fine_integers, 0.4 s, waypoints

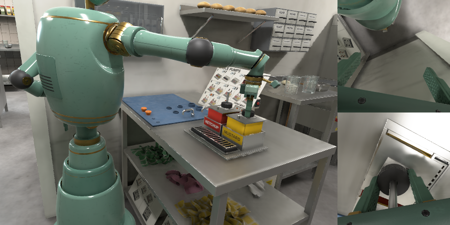R 380 -636 989, 0 0 -100, -95 -32 0, 48. L 70 262 711, 1 2 -100, -53 85 1, 110. Base. Camera -521 -974 1271, 72 62 -32, 66 -75 5
37981,-63591,98897,-25514,18312,-9,4799,6979,26234,71076,-8561,30081,207,11000,0,0,0

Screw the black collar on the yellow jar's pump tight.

38006,-63622,98845,-15508,27306,97,4448,6995,26255,71063,-8596,30074,119,11000,17,-21,6
